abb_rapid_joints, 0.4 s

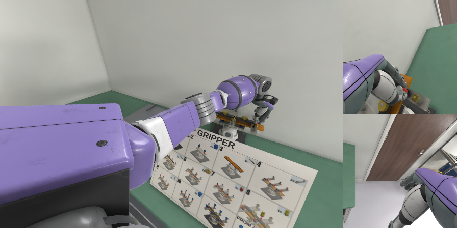R joints 45 110 21 99 103 -92 23, 380 -438 475, 0 0 -100, 98 -18 0, 96, tips 15 -12 123, 21 106 124, 4 106 125, -13 107 122. L joints 105 30 -55 41 61 -66 -3, 729 304 184, -2 4 -100, -99 13 3, 7, tips 15 -35 124, 24 -55 125, 6 -58 125, -10 -43 56. Torso joints 432. Base. Head 63 32. Camera 127 80 517, 39 76 -52, 89 -45 0
T_ROB_R: MoveAbsJ [45.4,109.8,20.8,98.6,103.2,-91.5,23.1], vmax, fine, tool0;
T_ROB_R: g_MoveTo 96.0;
T_ROB_R: Set_thumb [15.0,-12.0,123.1];
T_ROB_R: Set_index [21.1,105.7,124.2];
T_ROB_R: Set_middle [4.0,106.2,125.3];
T_ROB_R: Set_ring [-12.5,106.7,121.6];
T_ROB_L: MoveAbsJ [105.2,29.5,-55.0,40.7,60.5,-65.9,-3.0], vmax, fine, tool0;
T_ROB_L: g_MoveTo 6.5;
T_ROB_L: Set_thumb [15.4,-34.9,123.9];
T_ROB_L: Set_index [24.1,-54.8,125.4];
T_ROB_L: Set_middle [6.1,-58.1,125.4];
T_ROB_L: Set_ring [-9.9,-43.3,55.6];
Set_torso [431.8];
Set_base [0.0,0.0,0.0];
Set_head [63.1,31.5];

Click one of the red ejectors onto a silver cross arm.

T_ROB_R: Set_thumb [14.9,-11.9,123.1];
T_ROB_L: MoveAbsJ [104.8,29.5,-55.0,40.6,60.4,-65.6,-3.1], vmax, fine, tool0;
T_ROB_L: g_MoveTo 0.0;
T_ROB_L: Set_thumb [16.6,-48.3,119.6];
T_ROB_L: Set_index [22.5,-47.7,122.6];
T_ROB_L: Set_middle [5.8,-50.1,121.5];
Set_head [63.0,31.5];
